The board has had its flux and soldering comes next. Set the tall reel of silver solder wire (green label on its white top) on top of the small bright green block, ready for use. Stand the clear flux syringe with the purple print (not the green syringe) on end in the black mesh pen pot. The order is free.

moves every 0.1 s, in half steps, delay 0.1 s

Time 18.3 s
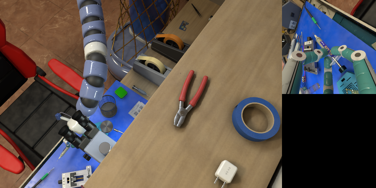C566 R425777311457568441540573556010t500489644i513505645m487505645e452729419

hold
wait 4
R500500503
hold
hold
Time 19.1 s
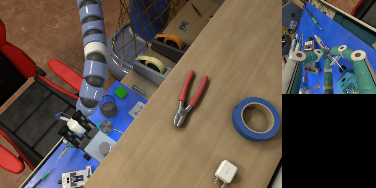C566 R425777311457568441540573555010t500489644i513505645m487505645e452729419

hold
R507482507500504492500
R513466515501508484500
R520444525505512474500
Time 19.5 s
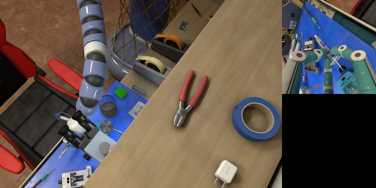C566 R426774312459570442544571554010t500489644i513505645m487505645e451728420

R528434535506514467500
R539426546509516464500
R544424555510518463500
R547436552513520463500
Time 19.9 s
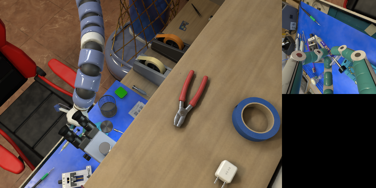C566 R433761320471581448565556551010t500489644i513505645m487505645e451720421

R539448546513522463500
R538460541513522463500
R537462543515522464500
R539460546516522463500
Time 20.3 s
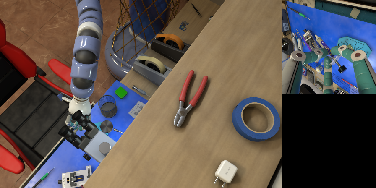C566 R439754328483589457582537544010t500489644i513505645m487505645e450713421

R541458547517522464500
R542462551519522466500e470448497
R544462553519524466500e462444500
R544464553522524465500e453440500
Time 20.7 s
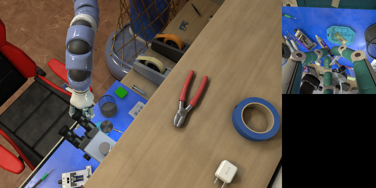C566 R446747337497594467593515534010t500489644i513505645m487505645e446705421

R541466550522524465500e448444497
R538468547523524467500e447448494
R535470544522524468500e446454493
R535474544525524468500e446458493
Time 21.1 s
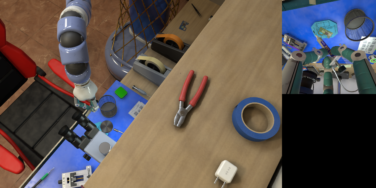C566 R454741344512597478598493520010t500489644i513505645m487505645e438696421

R538476547525524468500e443462493
R541480553526524470500e445464500
R545488557527524471500e451472506
R541500553528522474500e455480504
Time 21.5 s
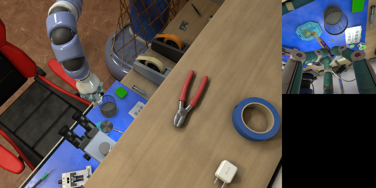C566 R460738352525596487597476506010t500489644i513505645m487505645e430690422

R534510543525520477500e459490503
R521512531521516481500e462494497
R515512522517512485500e472496498
Re484498496
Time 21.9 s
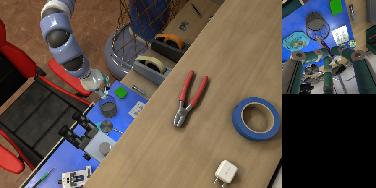C566 R465740358536593497593464491010t500489644i513505645m487505645e424689423

hold
hold
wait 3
R504500501
hold
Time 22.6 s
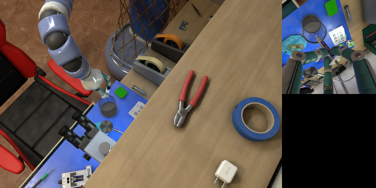C566 R465740359537593497592463490010t500489644i513505645m487505645e423689422

hold
hold
R504522498e489494503
R504548496500500497500e482492502
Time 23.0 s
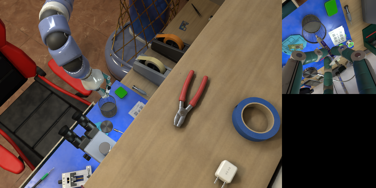C566 R466741358537593497592463490010t500489644i513505645m487505645e423689422

R503572494e487506502
R503580491500502497500
R504584493
R504578493499502499500
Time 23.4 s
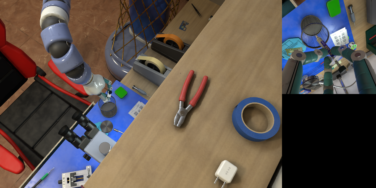C566 R466755357539592498592461489010t500489644i513505645m487505645e422692422

R503566497499500499500
R501554501
R500542500
R499534501
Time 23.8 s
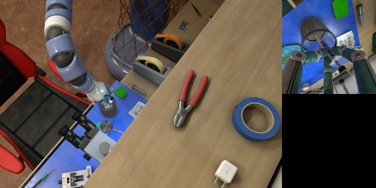C566 R466765356539592498591461490010t500489644i513505645m487505645e422698422

R499524501
Rm505500498
R501504501t500498501i497500499m503501499
Rt500494502i501503500m499503501
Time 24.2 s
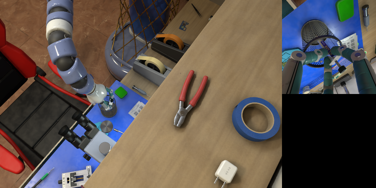C566 R466769356539592497591461490010t500489644i513505645m487505645e422700422

Rt500492503i503504501m496505502
Ri503504501
Rt500496501i503503501m497503501
Rt500496501
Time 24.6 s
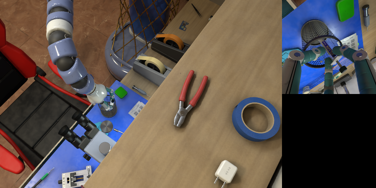C566 R466769356539592497591461490019t500482646i516509646m484509646e422699422

Rm498502501
Rt500496501i503502501
Rm497502500
Rt500496501
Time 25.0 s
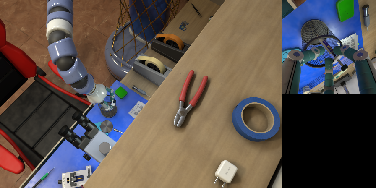C566 R466769356539592497591461490022t500481646i516510646m484509646e422699422

Rm497502501
Rt500495501i504503501m496503501
R499496501t500493501i506504501m494504501
R494486503
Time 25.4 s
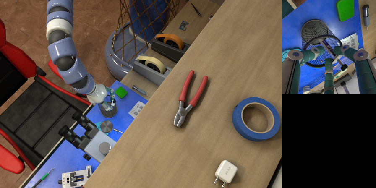C566 R466768356539592497592461490024t500479646i517510646m483510646e422699422

R489474503t500488501i511507501m489507501
R484462502t500492500i508504501m493505501
R484446502501508499500t500488500i507503500m494503500
R487430502506522497500t500498500i501500500m499500500e479466505
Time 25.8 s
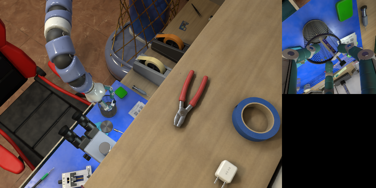C566 R464764357539592497591461490045t500469647i526515647m474516647e420697423

R497422503510536495500t500497500i503502500m497501500
R507420504515548495500t500500499
R520434502518560492500
R528452502521568490500
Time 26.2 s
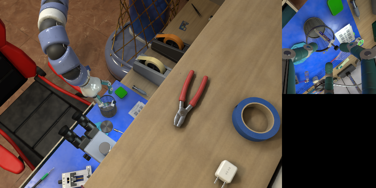C566 R463750357540591494585460466052t500465647i529517647m471517647e418690425

R535472500524574487500
R542484502525576485500i501501500m498501500
R545492502525576485500t500498501i502501500
R551494501526576484500m498501500e520506516
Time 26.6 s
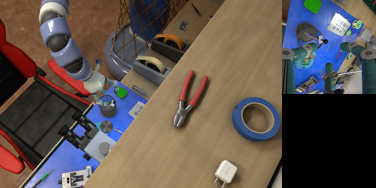C566 R469745356543590488558463428054t500465646i530518647m470517647e421691428

R552496500526576484500t500499500i501500499e522502515
R552498500526576481500e519506515
R545500502522566482500
R535500500518552484500
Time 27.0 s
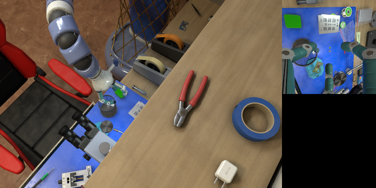C566 R478745356545588482515473405056t500464646i531518646m469518647e425691431

R528500499514540488500e519520509
R524502501512534490500e526536508
R526502502511532491500t500497500i502502500m498501499e540550507
R528506502514536488500e547558511
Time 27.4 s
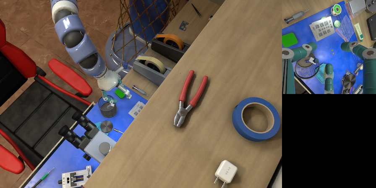C566 R484745356546586478486482403057t500463646i532518646m468518647e429696433

R531508502515540487500m498501500e554558513
R534510502517544485500e558554514
R535514500521550484500e565554515
R544518500525558480500e573556516
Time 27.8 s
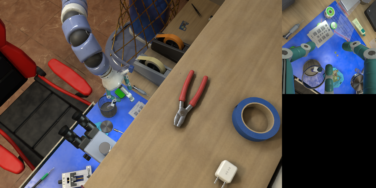C566 R489746356547584475463493407062t500461646i533520646m466519647e439706435

R545522502526560478500e573552519
R545524502525560477500
R542524502523556478500
R541524500523556478500
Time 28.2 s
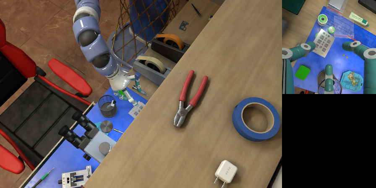C566 R496750355549582470433514427062t500461646i533520646m466520647e451715438

R540526499523554478500
R542530502523552475500
R540534502523552475500
R538530500522550477500
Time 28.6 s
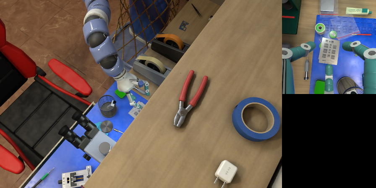C566 R503755355551579466417534455062t500461646i533520646m466520647e461721442

R537532499522550477500e559548520
R540536502522550474500e561558517
R541540500523550472500e557568515
R540538499523550472500e546560516
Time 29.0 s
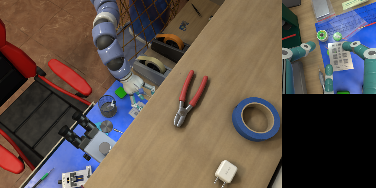C566 R510761355552576462415551488062t500461646i533520646m466520647e470731445

R542538502525550471500e540552519
R541536503525550471500
R540536502525548471500
R538536503523544472500
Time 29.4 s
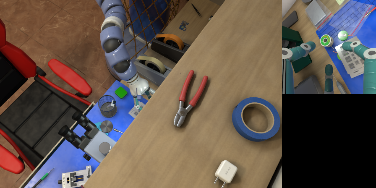C566 R517768355553573457427565521062t500461646i533520646m466519647e476738448

R533528501519538474500
R524520501515530481500
R516512501510520487500
R507506501
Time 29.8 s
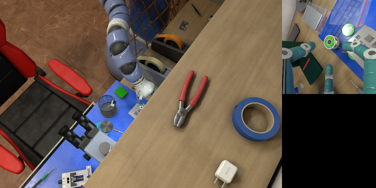C566 R522773354554571454444570544062t500461646i533520646m466519647e479741450

hold
hold
hold
hold
